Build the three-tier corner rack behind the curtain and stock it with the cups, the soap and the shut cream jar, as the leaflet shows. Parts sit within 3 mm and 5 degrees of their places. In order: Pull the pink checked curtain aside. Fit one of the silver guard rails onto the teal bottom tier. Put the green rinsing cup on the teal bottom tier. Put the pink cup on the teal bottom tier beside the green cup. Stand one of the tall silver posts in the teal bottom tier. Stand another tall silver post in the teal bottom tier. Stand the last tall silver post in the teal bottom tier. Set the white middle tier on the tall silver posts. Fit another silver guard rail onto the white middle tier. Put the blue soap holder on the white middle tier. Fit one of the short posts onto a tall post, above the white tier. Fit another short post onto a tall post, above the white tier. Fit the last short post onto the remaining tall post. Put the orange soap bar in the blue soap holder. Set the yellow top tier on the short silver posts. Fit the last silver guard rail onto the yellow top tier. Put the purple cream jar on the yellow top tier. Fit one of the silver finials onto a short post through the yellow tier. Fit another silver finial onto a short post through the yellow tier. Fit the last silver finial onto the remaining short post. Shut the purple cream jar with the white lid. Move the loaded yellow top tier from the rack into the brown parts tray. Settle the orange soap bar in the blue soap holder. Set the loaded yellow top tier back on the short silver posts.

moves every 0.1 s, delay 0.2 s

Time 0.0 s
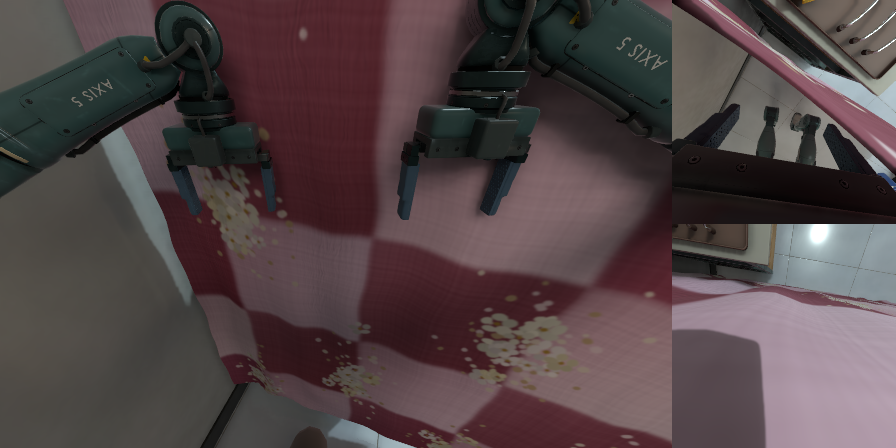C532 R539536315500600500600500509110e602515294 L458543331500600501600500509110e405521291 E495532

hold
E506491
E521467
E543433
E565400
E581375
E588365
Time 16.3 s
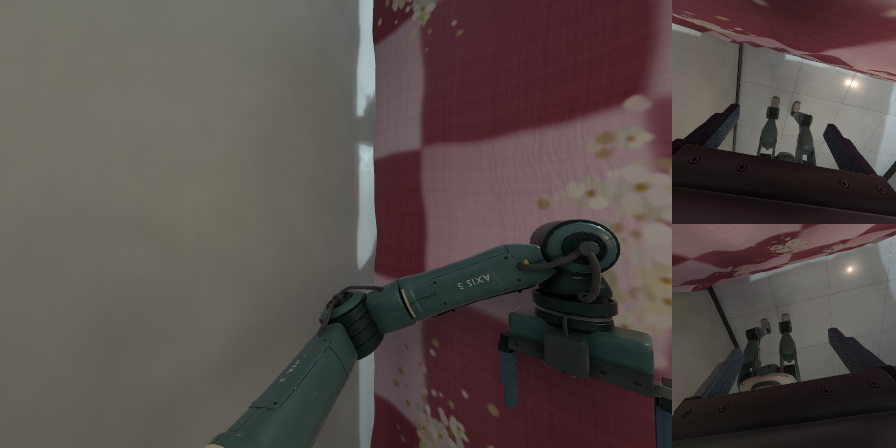C494 R596553242500600500562500422110e613532178 L565559318500600500562500422110e502538340 E551495

hold
hold
hold
hold
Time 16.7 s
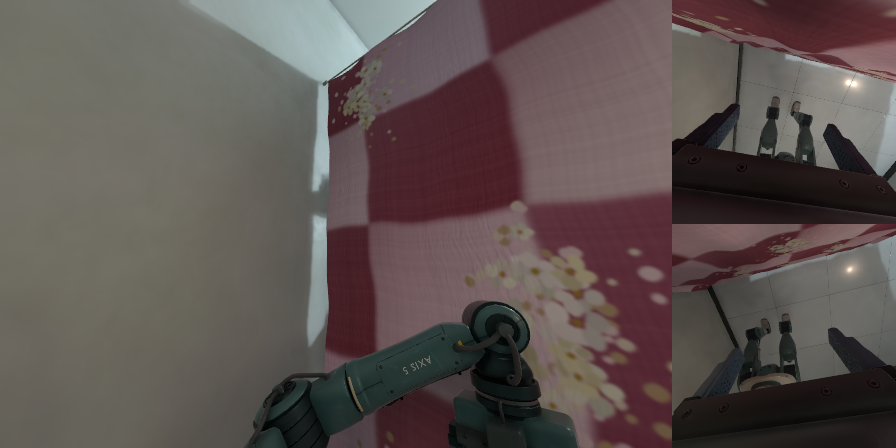C482 R593557257500600500573500431110e619537196 L551564328500600500573500431110e486542341 E543483

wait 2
L497496504501498497460e491494501
L494491508502495494460e480488502
L490485513503492490460e469483503
L488482517503491487460e462482502
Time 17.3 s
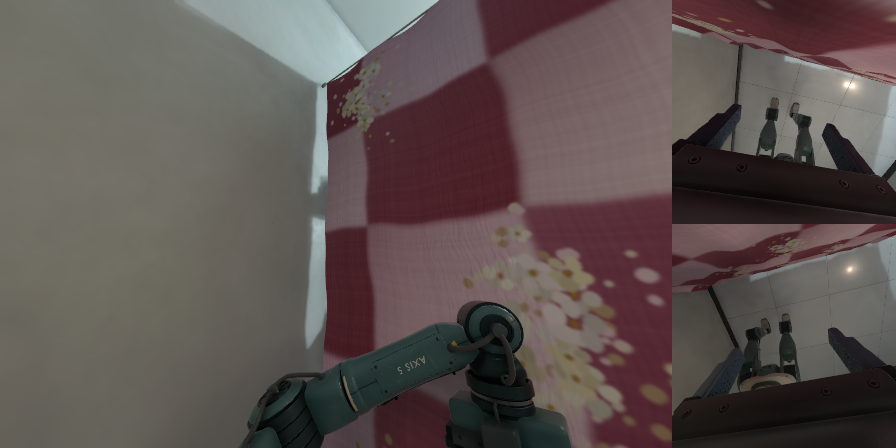C482 R593558258500600500573500432110e619537197 L550563329503600501574499433102e484542342 E543483

L487480518503490485460e459485501
L486478517503489485460e463492500
L486476517504489486460
L487476518504489486460
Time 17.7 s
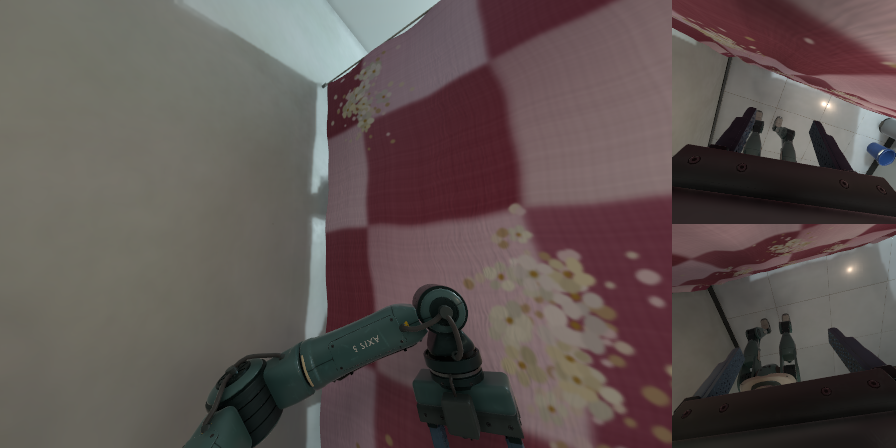C482 R593558258500600500573500432110e619537196 L545556336521597508581487444066e469535342 E543483

L487477517504489486460
L487478517504489486460
L486478517504490486465
L486477517504490486500
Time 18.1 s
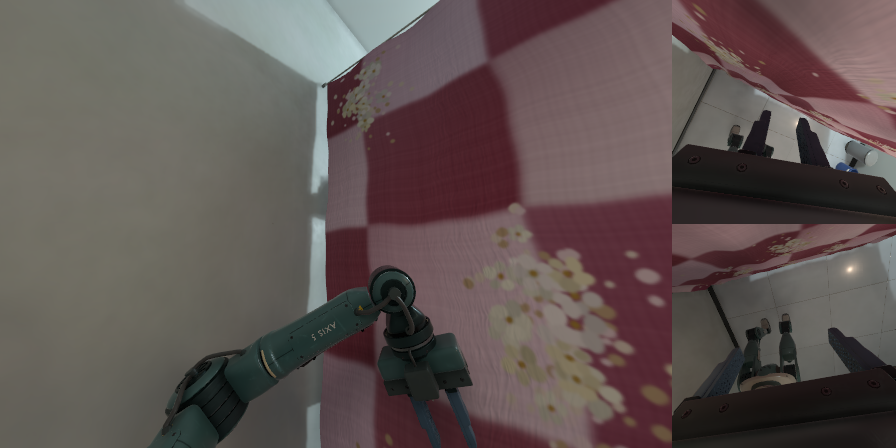C482 R593558258500600500573500432110e619537196 L539546343539590518585472456030e456535342 E543483

L486477518504489486500
L486477518503489486500
L485476518503490485500
L484475518504489485500
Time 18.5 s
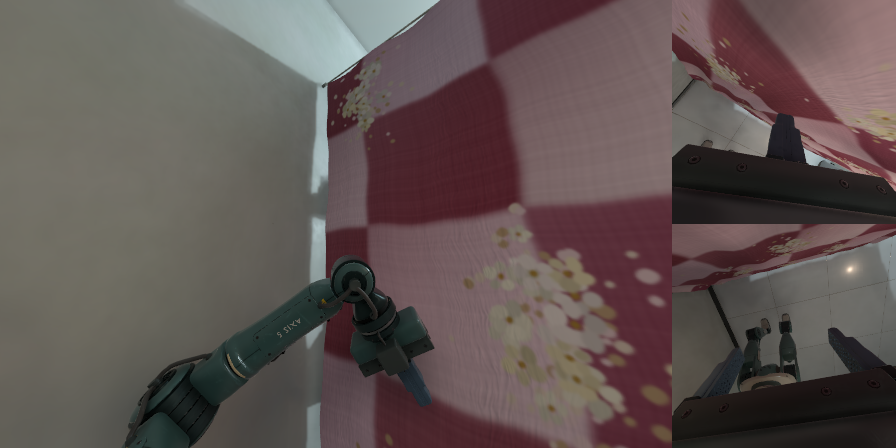C482 R593558258500600500573500432110e619537197 L533537350553579530584456468000e446537341 E543483

L484475517504489486500
L485476517504489486500
L485477518504489486500
L484477519504489486500
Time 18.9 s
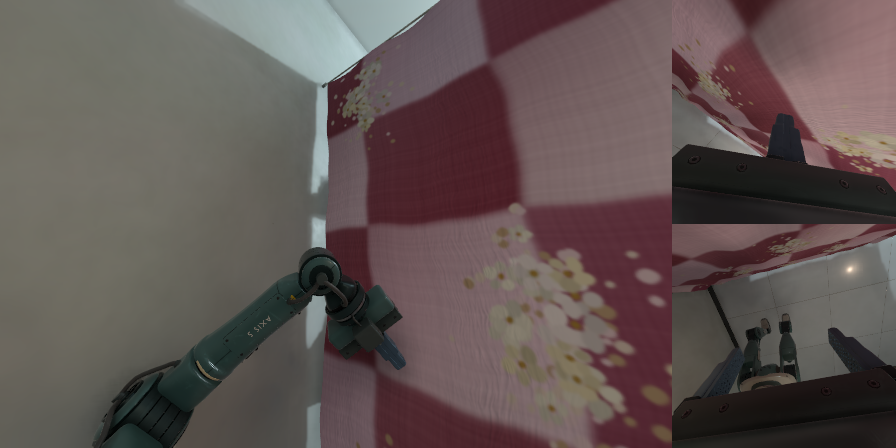C482 R593558258500600500573500432110e619537197 L527526358563565543577440478000e437539340 E543483

L483477518504490486500
L483476517504490486500
L483477518504489486500
L483478518504489486500
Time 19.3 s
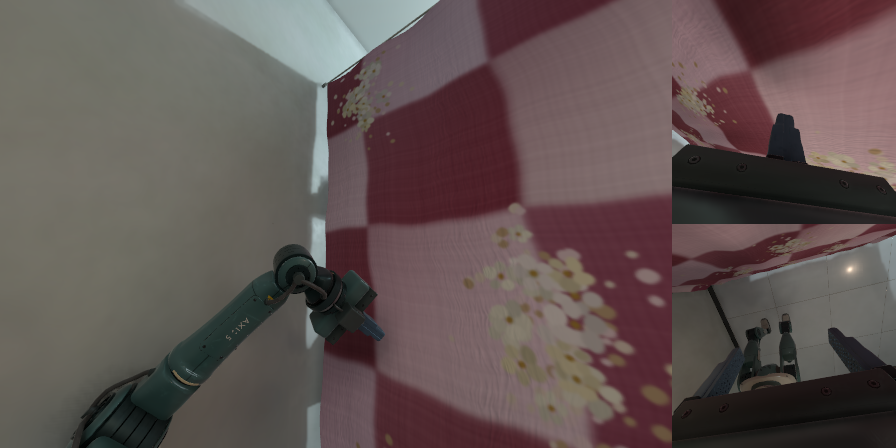C482 R593558258500600500573500432110e619537196 L520516365567549556566426485000e431542338 E543483

L483477518504489485500
L483476518504489485500
L483476518504489486500
L482478518504489486500
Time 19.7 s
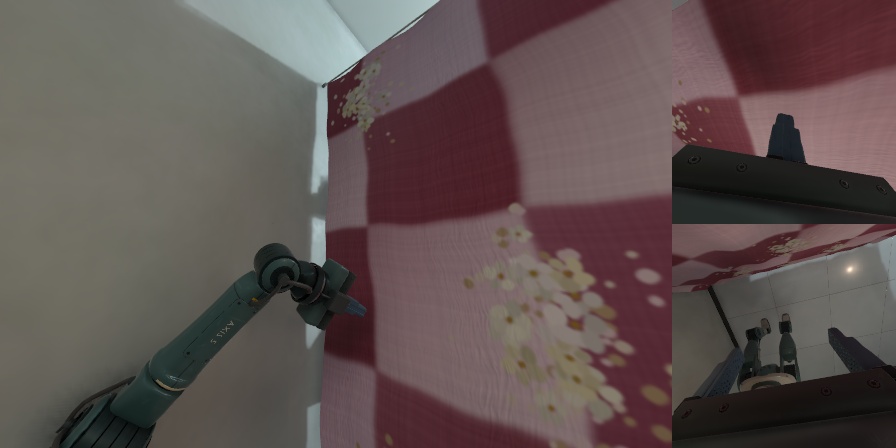C482 R593558258500600500573500432110e619537196 L513507373565531569551414490000e427544337 E543483

L480478518504489486500
L480477518504489486500
L480475517504489485500
L480475517504490485500
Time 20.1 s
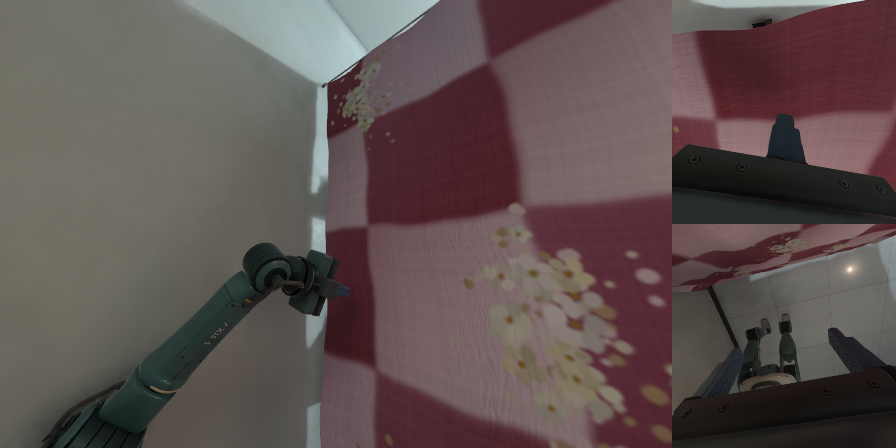C482 R593558258500600500573500432110e619537197 L505497380558514580534406492000e424546336 E543483

L480475517504489486500
L481476518504489486500
L482477517504489486500
L483478516504490486500
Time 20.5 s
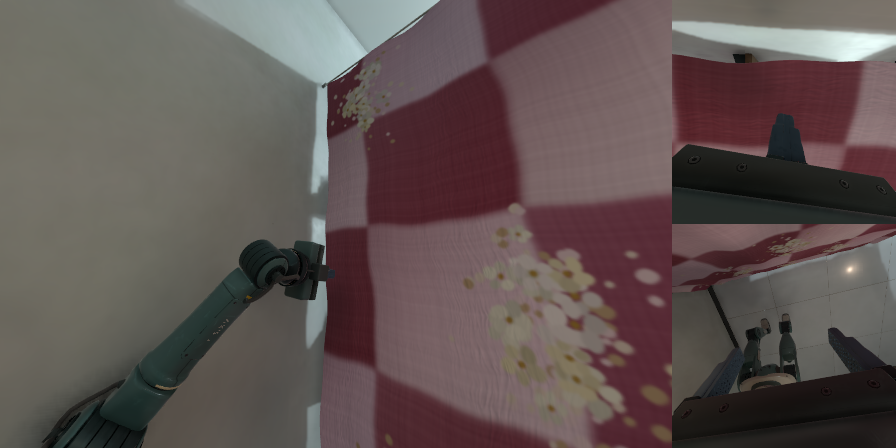C482 R593558258500600500573500432110e619537196 L497486388545498589515402491000e425546336 E543483

L485481512503491488500e503495500
L488486509502493492500
L494492504502497496500
hold
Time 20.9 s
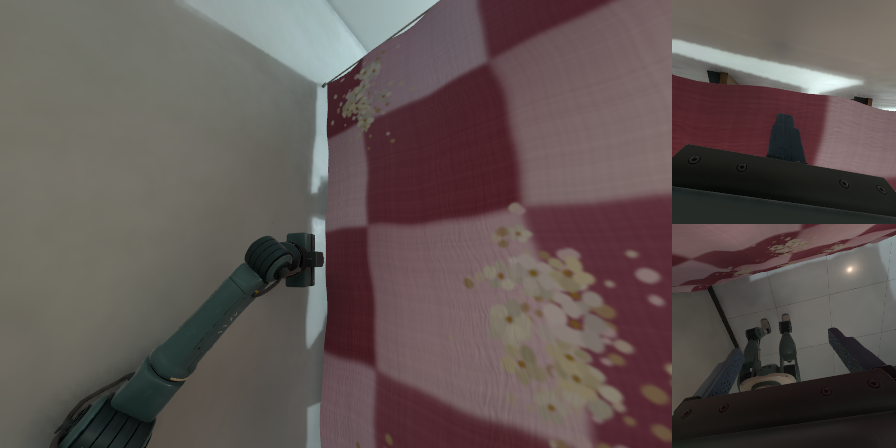C482 R593557258500600500573500432110e619537196 L490478394531487594498401487000e427544336 E543483

hold
hold
hold
L500500502
L500500504
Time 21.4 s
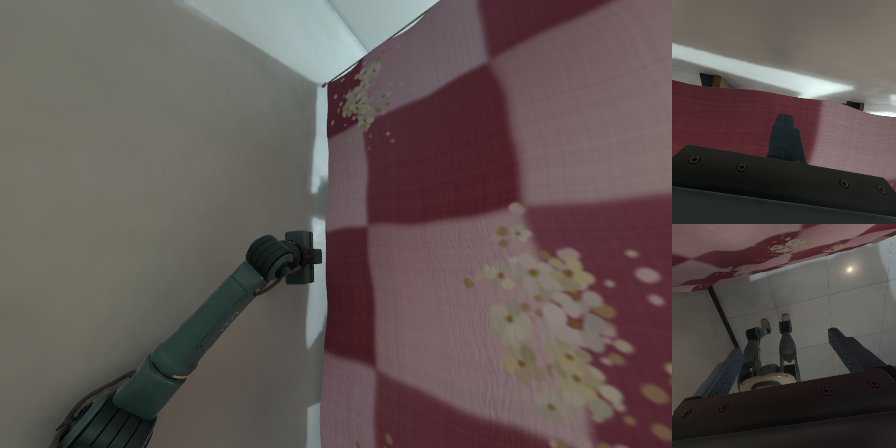C482 R593557258500600500573500432110e619537197 L490476395530485594496401485000e427543336 E543483

L500500506
L500500506
L500500506
L501500506
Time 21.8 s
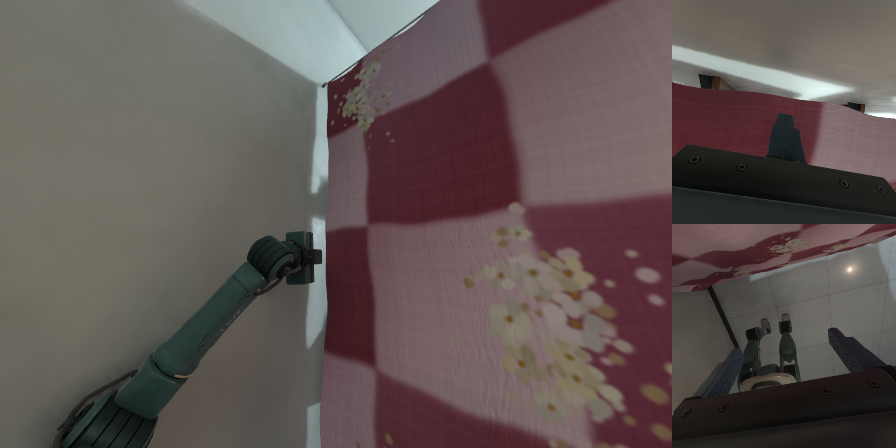C482 R593557258500600500573500432110e619537197 L489476397530485594496401486000e427543337 E543483

L501501506500499500500
L500501506
L500500506
L500500505
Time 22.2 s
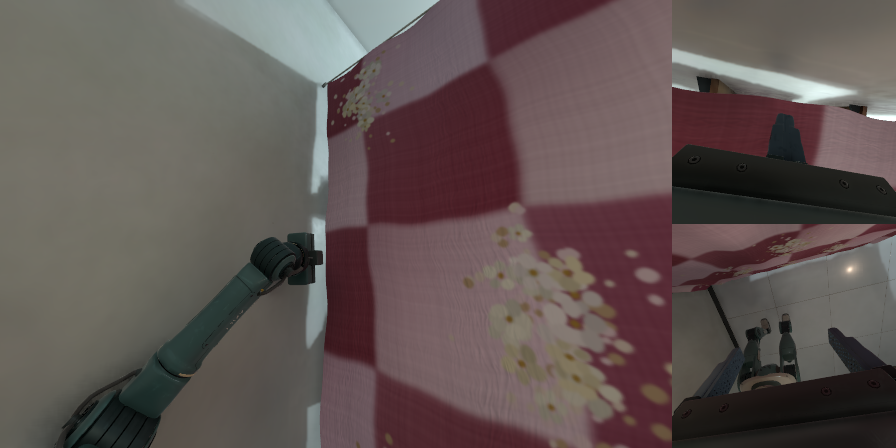C482 R593557258500600500573500432110e619537197 L490476399529485594496401485000e428543337 E543483

L501500505
L501500506
L501500506
L500500506
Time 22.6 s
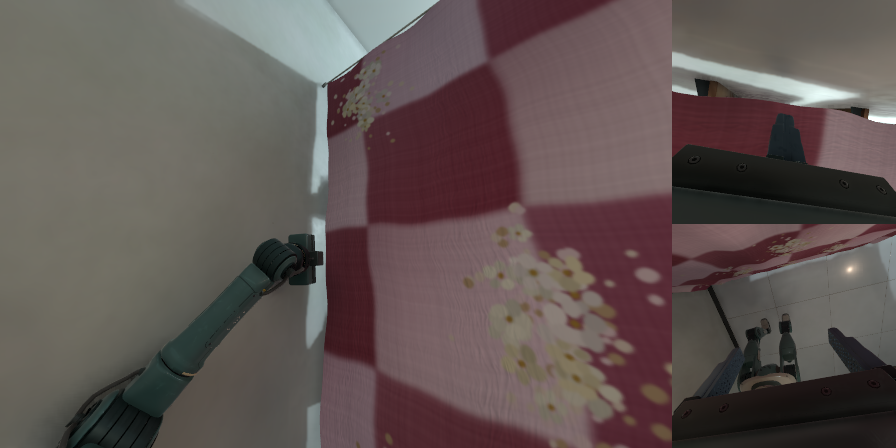C482 R593557258500600500573500432110e619537197 L490476401529485594496401485000e428543337 E543483

L500500506
L500500506
L501500505
L501500505
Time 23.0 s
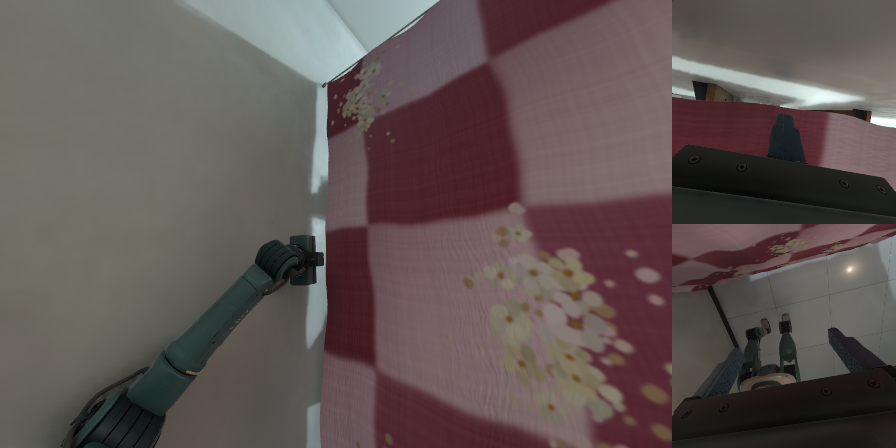C482 R593557258500600500573500432110e619537197 L490476404529485594496401486000e429543338 E543483

L500500506
L500500506
L500500506
L500500506
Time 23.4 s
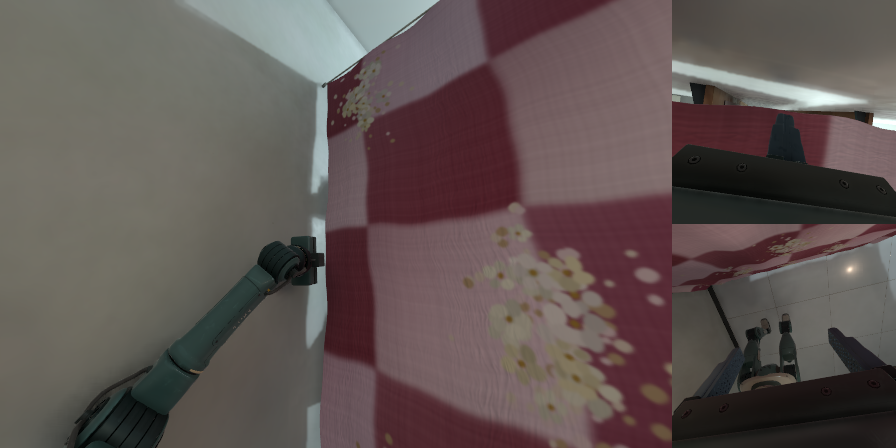C482 R593557258500600500573500432110e619537197 L490476407529485594496401485000e430543338 E543483

L500500506
L501500505
L501500505
L501500506
